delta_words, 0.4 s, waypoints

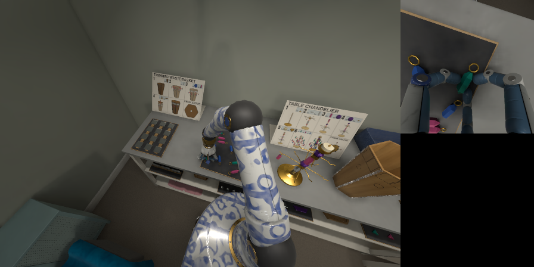R 46 780 414, 0 100 0, -84 0 54, 26, tips 0 -21 132, 17 10 132, -18 11 132. Base. Head 20 52. Camera 1607, 0 79 62, 100 0 0

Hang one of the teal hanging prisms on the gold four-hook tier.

R right 2 up 10 near 1 tipaway 0 close 5t500501499i499499499m503498498 B500500500
